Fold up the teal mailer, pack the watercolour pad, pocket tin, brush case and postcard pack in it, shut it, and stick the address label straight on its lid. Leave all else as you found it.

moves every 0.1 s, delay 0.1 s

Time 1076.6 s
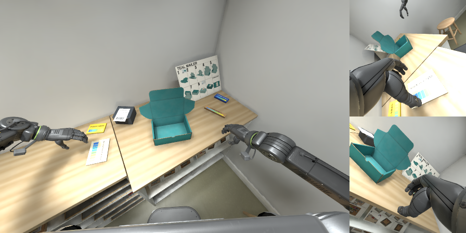C548 R565616323491597524465474590039t513513604i518566606m503565606r489566602l477568592e628581236 L385626319508600503407509463081t511516601i518404599m503409601r489414601l476419588e376556246 E497548

Li500486491m500483491r501479490
Lt501507493m500490493r500489494l500489491
Lr500492495l500495494
L501500499t501499501i500503502m500502502r500499500l500499499
L503506501500501501500t500498501i500502501m500501501r500501501
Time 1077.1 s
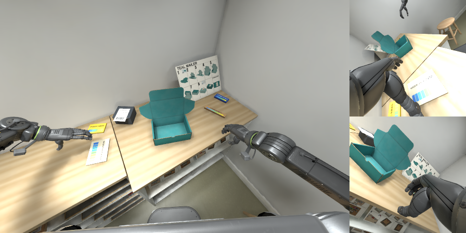C548 R565616323491597524465474590039t513513604i518566606m503565606r489566602l477568592e627581236 L385626319508600503407509463081t513531590i518390590m503390591r490391589l475398574e376556246 E497548

L506514503500503502500t500492505i500505503m500503502
L510525507499505503500t500497502i500502502m500502501
L513535510499506504500t500494504i500503502
L516541512499507504500t500502499i500499500m500501501
L516543513499507505500t500498501i500502501
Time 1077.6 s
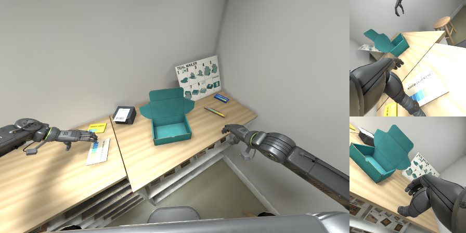C548 R565616323491597524465474590039t513513604i518566606m503565606r489566602l477568592e627581236 L388637322505600501405505469081t513525594i517395593m503394594r490393591l475398574e378560253 E497548

L515541511499507504500t500492505i500505503m500503501
L513538509499506504500t500501500i500501500m500499500
L509533505t500497502i500502501m500501501
L505529502t500506496i500497498m500499500
L502522500
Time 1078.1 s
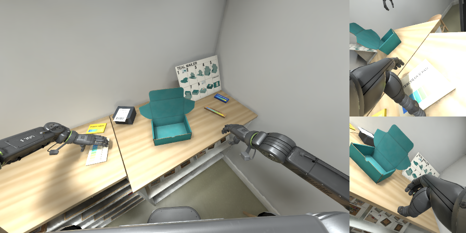C548 R565616323491597524465474590039t513513604i518566606m503565606r489566602l477568592e627581235 L392652325501600500403500476081t513523595i517397594m503394595r490393591l475398574e383568263 E497548

L500517499
L500510499
Li500499500
hold
hold
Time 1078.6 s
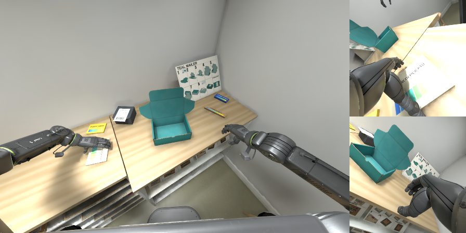C548 R565616323491597524465474590039t513513604i518566606m503565606r489566602l477568592e627581235 L392657326500600500403500476081t513527593i517394593m503394595r490393591l475398574e385570265 E497548

hold
hold
hold
L499499499
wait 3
L500502499t500500501i500502502m500502502r500503502l501502503
L500504499t500497503i500504503m500503503r500504503l501503503
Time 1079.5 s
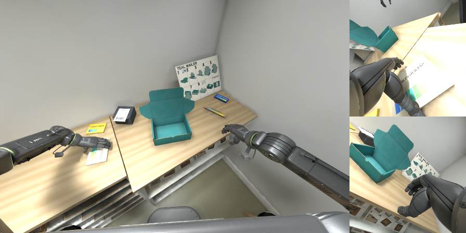C548 R565616323491597524465474590039t513513604i518566606m503565606r489566602l477568592e627581235 L392657326500600500403500476081t513527593i517394593m503394595r490393592l475398574e385571265 E497548

L500506499m500503503
L500506499t500495503i500504502m500502501
L500506499t500500499i500501501
L500505499t500499500i500502501m500502500
L500504499t500493503i500505502m500504501
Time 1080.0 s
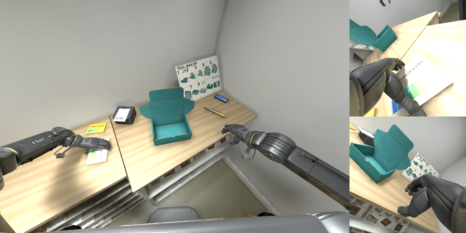C548 R565616323491597524465474590039t513513604i518566606m503565606r489566602l477568592e627581235 L392660325500600500403500476081t513523595i517399597m503398597r490397594l476401576e386572266 E497548

Lt500486507i500509504m500505502
Lt500487506i500507503
Lt500505498i500496499m500497500
Lt500507497i500495498m500496499
Lt500507496m500496499
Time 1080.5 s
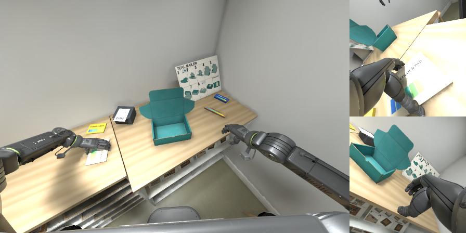C548 R565616323491597524465474590039t513513604i518566606m503565606r489566602l477568592e627581235 L392660326500600500403500476081t513521597i517399597m503399598r490397594l476401576e386573266 E497548

Lt500503498
Lt500498501i500505503m500503502r500503502l501502502
Lt500495503i500508505m500506504r500505504l501504503
Lr500505504l500504503
Lt500496502i500501500m500507503r500506503l500504504
Lt500500501m500508504r500507504l500506505
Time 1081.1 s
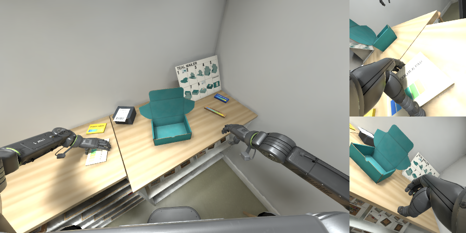C548 R565616323491597524465474590039t513513604i518566606m503565606r489566602l477568592e627581235 L392660326500600500403500476081t513521598i517403600m503399600r490402598l476405580e386573266 E497548

Lt500502498i500499499r500507503
Lr499500500
Lm500509504r500499499l500505503
hold
Lm500510504
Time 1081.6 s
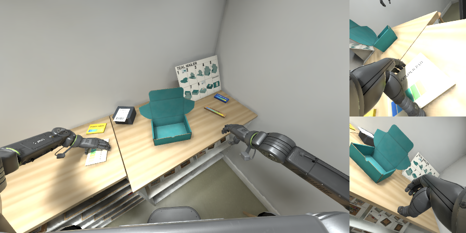C548 R565616323491597524465474590039t513513604i518566606m503565606r489566602l477568592e627581236 L392659326501600500403501476081t513522596i517402599m503401602r490404599l476413586e386573266 E497548

L499502499t500501500m500511503
hold
hold
Ll500496498
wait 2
Lm500505501l500501500
Lt500495502i500503501m500506501r500501500l500502501
Lt500490505i500506503m500508502r500502501l500501501
Lt500487505i500508503m500510502l500498499
Li500506502l500499499
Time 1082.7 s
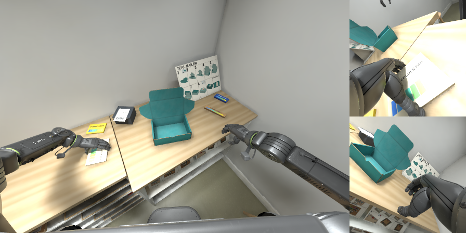C548 R565616323491597524465474590039t513513604i518566606m503565606r489566602l477568592e627581236 L392659326501600500403501476081t513518599i517404600m503403602r490404599l476410585e386573266 E497548

L499503499500500500500t500489504i500507503m500511503r500503501l500501501
L499504499501500498500i500509503r500505502l500502501
Lt499491503l500501501
hold
Li500508503m500508502l500499499
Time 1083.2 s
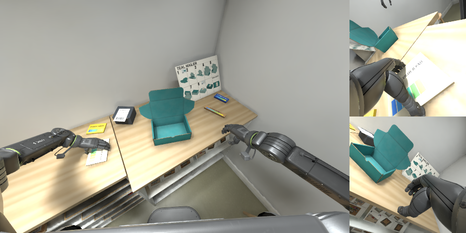C548 R565616324490597524465474590039t513513604i518566606m503565606r489566602l477568592e627581236 L392659326503600501403503476081t513518599i518404600m503404603r490405600l476413586e386574266 E497548

hold
L499502499
L499500499m500509502l500498499
L499498498500500499500
L499495498
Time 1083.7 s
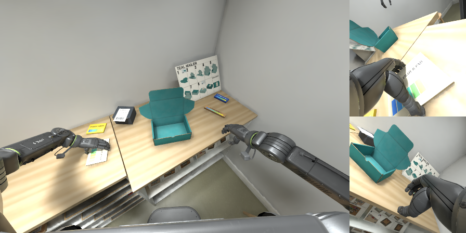C548 R565616323491597524465474590039t513513604i518566606m503565606r489566602l477568592e627581236 L392659326503600501403503477081t513517599i518404600m503405603r490405600l476410584e386573266 E497548

L499492498
L499489499
L500486499t497491503i500509503m500507502r500505502l500501501
L500484499
L500483499
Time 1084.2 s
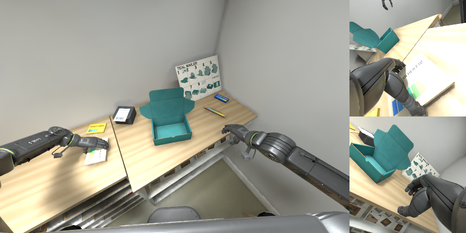C548 R565616323491597524465474590039t513513604i518566606m503565606r489566602l477568592e627581235 L392655325503600501403503477081t513519599i517405600m503405604r489406600l476411585e384571264 E497548

L500482499
L500486499
L500491499
Li500507503m501506501l500501501
hold
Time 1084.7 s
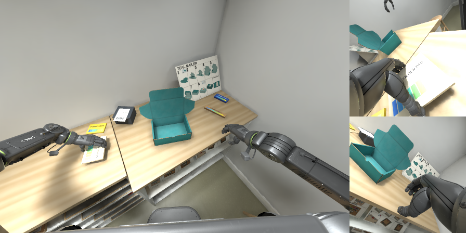C548 R565616323491597524465474590039t513513604i518566606m503565606r489566602l477568592e627581235 L392651325503600501403504477081t513519599i517405601m503406604r489406600l476412585e383568262 E497548

hold
hold
L507496499500498499500
L514493499501495498500
L524489500502492496500
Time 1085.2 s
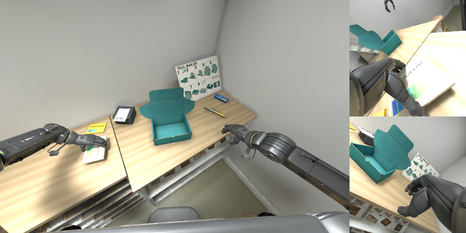C548 R565616323491597524465474590039t513513604i518566606m503565606r489566602l477568592e627581235 L393650325504600501403504475081t513519599i518405601m504405604r489406600l476412586e382567261 E497548

L531486500502489494500
L536483501502488493500
L538482502502487492500
L538482502503487492500t497491502i500508502m500506501r501505502
L538482501503487493500
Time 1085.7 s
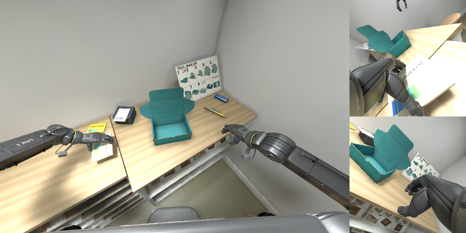C548 R565616323491597524465474590039t513513604i518566606m503565606r489566602l477568592e627581235 L407644327512599506410513459081t513518599i518405601m504405604r490406600l476412586e379564255 E497548

L537484500504487493500
L537485500504487494500
L536486501505487494500i500509503r501507502
L535487502505486495500
L535487502505486495500
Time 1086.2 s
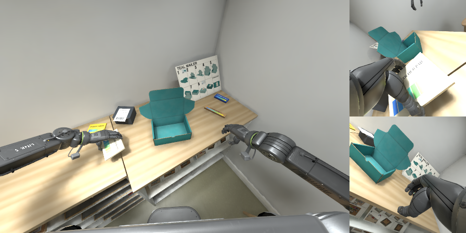C548 R565616323491597524465474590039t513513604i518566606m503565606r489566602l477568592e627581235 L423638328518597515421523443081t513518599i518405600m503405603r490406600l476412586e377562250 E497548

L536487501505486495500e499494499
L536486501505486495500
L535485501505486494500
L536485501505487494500
L536485501505487494500
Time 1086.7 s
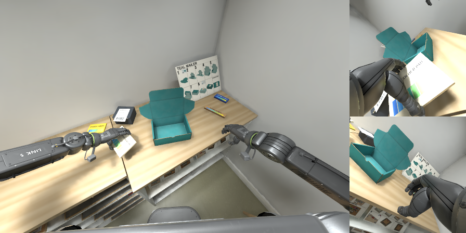C548 R565616323491597524465474590039t513513604i518566606m503565606r489566602l477568592e627581236 L436634329521595524434532432081t513518599i518405600m504405603r490406600l476412586e377559252 E497548

L535485502505487494500
L533486503504487495500e508485526
L532488504503486497500
L533491506501486499500e513496531
L533494509498486500500
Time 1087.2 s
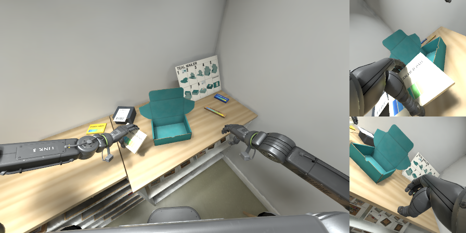C548 R565616323491597524465474590039t513513604i518566606m503565606r489566602l477568592e627581235 L450628332521592533451540423081t513518599i518405600m504405603r490406601l476412586e381553263 E497548

L534497511496486501500e521501539
L534499512495486502500t498493502i500510503r500506502e524503540
L534500512495486502500e526506539
L533500512495486502500e528509537
L533500512494486502500
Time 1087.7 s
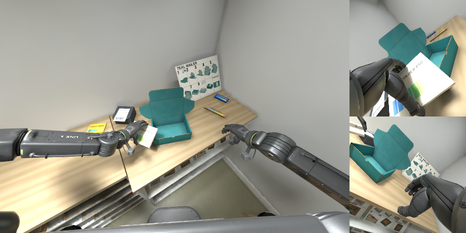C548 R565616323491597524465474590039t513513604i518566606m503565606r489566602l477568592e627581235 L463628337513594531467533412081t513518599i518406600m503406603r490406601l476412586e390554278 E497548

L533499513494486502500
L534498513495486502500
L534496513495486502500
L535496513495487502500
L535496513495487502500e544499531
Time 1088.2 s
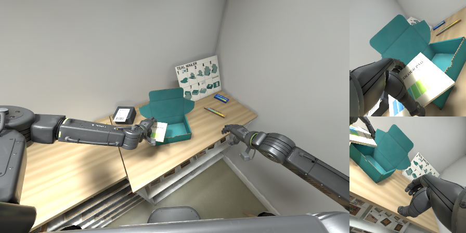C548 R565616323491597524465474590039t513513604i518566606m503565606r489566602l477568592e627581235 L477628343505597524486524404081t513518599i518406600m503406603r490406601l476412586e405556293 E497548

L534496514495487502500
L530499515494487501500
L527502517492487501500e542497521
L523505518491487500500
L522505518491488500500
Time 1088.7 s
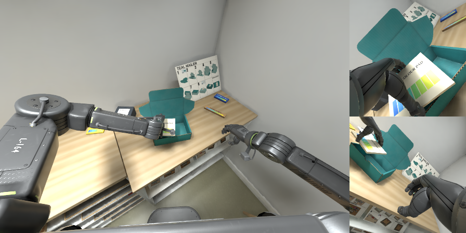C548 R565616323491597524465474590039t513513604i518566606m503565606r489566602l477568592e627581235 L488628349500599515501515401081t513518599i518406600m503406603r490406601l476412586e422555303 E497548

L522505518492488499500e536502512
L522506518492488499500
L520509516493489499500
L516513514494491499500
L512514511496494499500
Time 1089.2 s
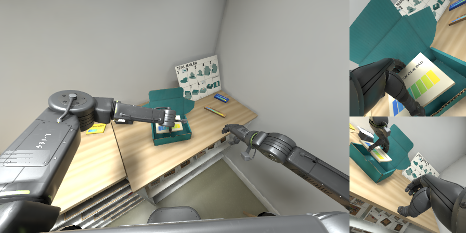C548 R565616323491597524465474590039t513513604i518566606m503565606r489566602l477568592e627580235 L496632356499600504517504402081t513518599i518406600m503406603r490406601l476412586e435558307 E497548

L507513508498496500500
L504509504e509513500
hold
hold
hold
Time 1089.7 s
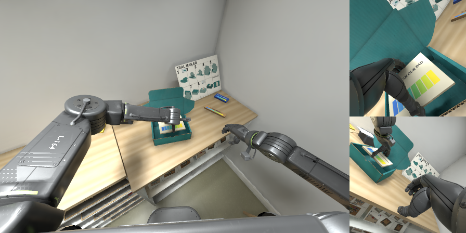C549 R565615323491597524465474590039t513513604i518566606m503565606r489566602l477568592e627580235 L499635359499600501521502402081t513518599i518406600m503406603r490406601l476412586e439561307 E497548

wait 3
L498499499
hold
L498499499
hold
hold
L498501500
L496503501
L495507502i499510504r500505501
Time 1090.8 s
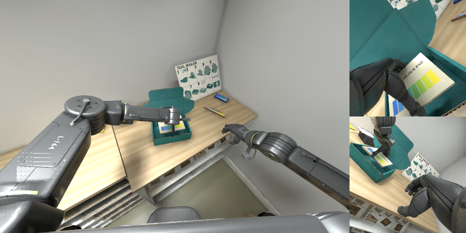C548 R565615323491597524465474590039t513513604i518566606m503565606r489566602l477568592e627580235 L498636359499600502521502402081t513518599i518406600m503406603r490406601l476412586e439562307 E497548

L495511503
L496517502
L497522500i500510503r501503501
L498524499
L498525499e508515497
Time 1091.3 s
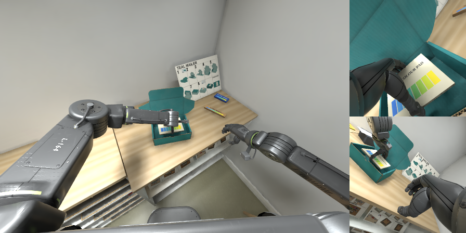C549 R565615323491597524465474590039t513513604i518566606m503565606r489566602l477568592e627580235 L497643360499600501521502402081t513518599i518406601m503406603r490406600l476412586e440567306 E497548

L498526499
L499526498
L500524498
L500520499
L499515499
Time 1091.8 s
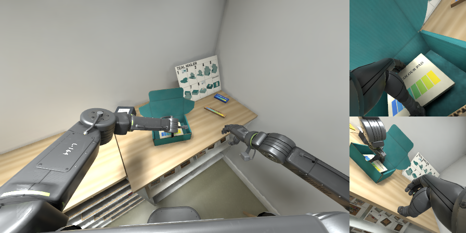C548 R565616323491597524465474590039t513513604i518566606m503565606r489566602l477568592e627581235 L497654360499600501521502402081t513518599i518406601m503406603r490406600l476412586e443574305 E497548

L499511499
L499508499
L499505499
L499502499
hold
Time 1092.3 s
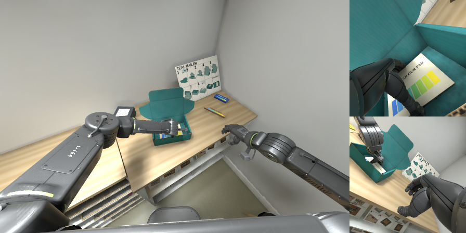C548 R565616323491597524465474590039t513513604i518566606m503565606r489566602l477568592e627581235 L497658360499600502521502402081t513518599i518406601m503406603r490406600l476412586e444576304 E497548

L499500499
hold
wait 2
L499500499
hold
Lr499504501
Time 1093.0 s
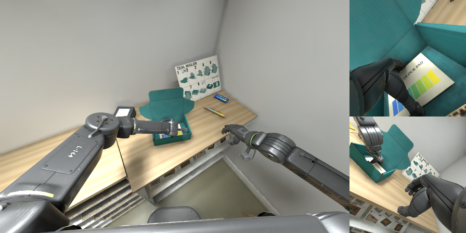C548 R565616323491597524465474590039t513513604i518566606m503565606r489566602l477568592e627581235 L497658360499600501521502402081t513518599i518406601m503406603r489406600l476412586e444577304 E497548

L499500499
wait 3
Lt500494502i500507502m500504501r500502501
Lt500498501i500502501m500501500r500501500
Lt500501500i500499500m500499500r500499500l500499500
Lt499501499i500499499m500499499r500499499l500498499
Lt498502499i500499499m500498499r500498499l500497498
Lt499502498i500498498m500497498r500497498l500495497
Lt501504497i500496497m500496497r500496497l500495497
Lt498503498m500495497r500497498
Lt501501499i500498499m500496497
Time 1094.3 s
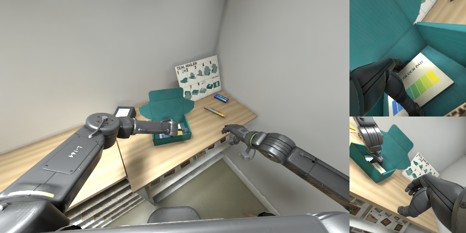C548 R565616323491597524465474590039t513513604i518566606m503565606r489566602l477568592e627581235 L497658360499600502521502402081t513523597i518402598m503402601r489402598l476408583e444577304 E497548

Li500501501m500496498
Li500501501
Lm500498499
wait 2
L499497499i500501501
L499494499m500499500
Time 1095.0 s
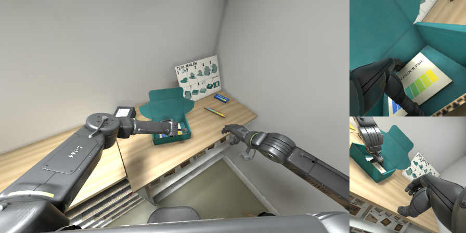C548 R565616323491597524465474590039t513513604i518566606m503565606r489566602l477568592e627581235 L497658360499600502521502402081t513523596i518401598m503399599r489401597l476408583e444577304 E497548

L498491499i500502501e499492503
L498489499i500501500
L499491499m500501501
L499494499
Li500499499m500499499r500498498l500497498
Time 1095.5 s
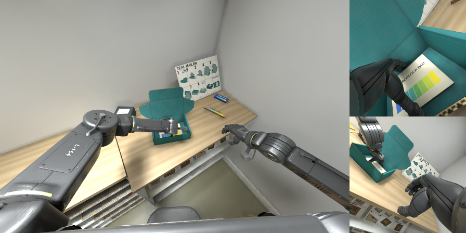C548 R565616323491597524465474590039t513513604i518566606m503565606r489566602l477568592e627581235 L496655360499600502521502402081t513523596i518402598m503399600r489401597l476408583e443574305 E497548

Lt499499500i500498499m500499498l500497497
Ll500496497
Ll500496497
L500495499t500495503i500504503m500507504r500505504l500505504
L500489499t500489507i500509506m500511507r500511507l500505504
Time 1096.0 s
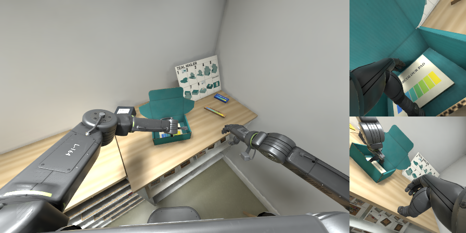C548 R565616323491597524465474590039t513513604i518566606m503565606r489566602l477568592e627581235 L496655360499600502521502402081t512522597i518401598m503400599r489399596l476404580e443573305 E497548

L500478499t500494504i500502501m500501500r500505504l500503503
L499467499t500493502i500503500m500500499r500504502l500502501
L498459499t500502499i500505503m500503502r500503501l500503502e489475505
L498455500t500497502i500503502m500503503r500504502
L494457497t500500501m500504503
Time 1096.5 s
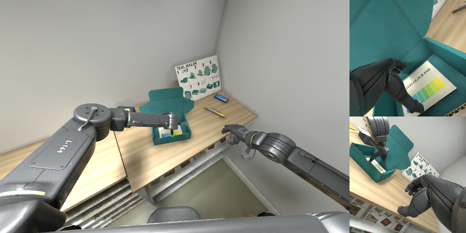C548 R565616323491597524465474590039t513513604i518566606m503565606r489566602l477568592e627581235 L497642360499600502521502402081t512514601i518407603m503407604r489408601l477411585e440566306 E497548

L485462491500500500500t500497501i500504501m500501500
L474469483501501500500t500492502i500504501m500503501
L462475476501501500500t500498501i500499500e457478491
L454479471501502500500
L451481469501502500500
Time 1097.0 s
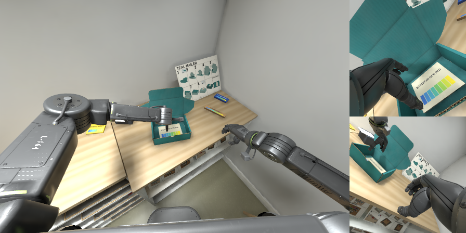C548 R565616323490597524465474590039t513513604i518566606m503565606r489566602l477568592e627581235 L486630354499600504520504402081t512510603i517414605m503410605r489410602l477412585e425557304 E497548

L449485469501502500500
L446488474501502501500e449486474
L442492479
L440493484500502500500
L438495486e452491461
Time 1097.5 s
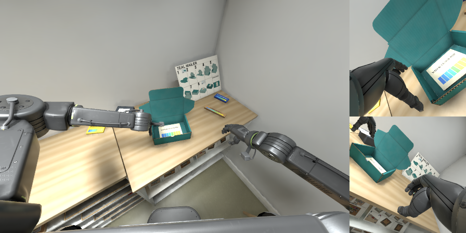C548 R565615323490597524465474590039t513513604i518566606m503565606r489566602l477568592e627580235 L463624344499600506517506402081t512511603i517412604m503410605r489410602l477412585e404551293 E497548

L438496486
L438497486499501500500
L439497486
L439496487500502500500
L439495487e469495449
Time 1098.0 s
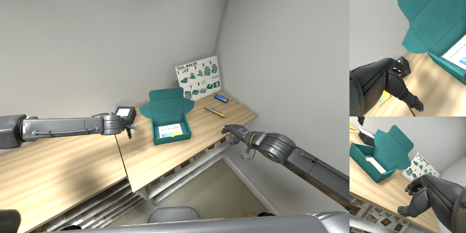C548 R565616323490597524465474590039t513513604i518566606m503565606r489566602l477568592e627581235 L441624340499600505515505401081t512511603i517412604m503410605r489410602l477412585e387550274 E497548

L440495487e472500449
L441495487500501501500
L442495488
L441495488500502501500
L446495489
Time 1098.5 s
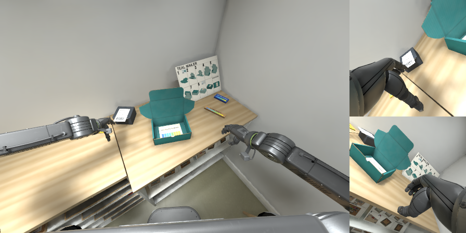C548 R565616323491597524465474590039t513513604i518566606m503565606r489566602l477568592e627581235 L417622335499600505513505401081t512511603i517412604m503410605r489410602l477412585e377551254 E497548

L455496490500501500500
L468497492
hold
hold
L498499499
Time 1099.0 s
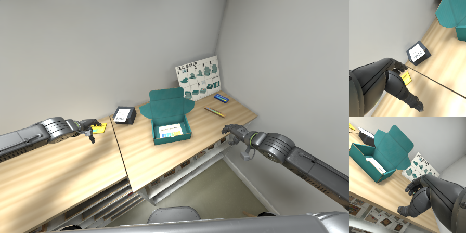C548 R565616324491597524465474590039t513513604i518566606m503565606r489566602l477568592e627581236 L404621333499600505512505401081t512511603i517412604m503410605r489410602l477412585e375552244 E497548

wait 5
L501500499
hold
hold
L501499499
hold
hold
R505500501500503500500t500495500i500505500m500505500r500505500l500505500
R512501503499507500500t500489500i500510500m500511500r500511500l500509499
